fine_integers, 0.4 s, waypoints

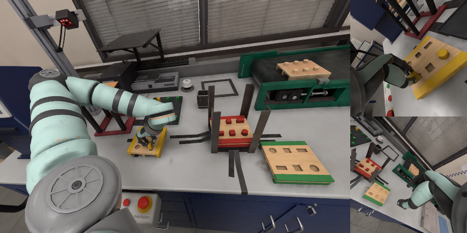R 492 -56 422, 0 0 -100, 86 50 0, 26, tips 13 13 104, 13 66 105, 5 36 62. L 294 436 61, 2 1 -100, 58 -81 0, 8, tips 13 -28 104, 20 -49 106, 5 -49 105. Base. Head 46 33. Camera 168 65 499, 46 60 -65, 70 -70 -15
49211,-5619,42243,15639,27224,-58,2610,1286,1270,10421,1275,6641,10515,544,3638,6196,29376,43567,6113,-29871,-9641,-285,828,1318,-2797,10417,1976,-4863,10551,463,-4906,10485,0,0,0,7955,5695

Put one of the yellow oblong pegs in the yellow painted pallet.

49245,-5601,42226,15641,27227,-64,2647,1294,1198,10420,1283,6693,10514,472,3685,6229,29316,43618,4908,-29828,-9581,-374,0,1479,-4093,10011,1889,-4119,10239,499,-4328,10188,0,1,-1,7926,5693
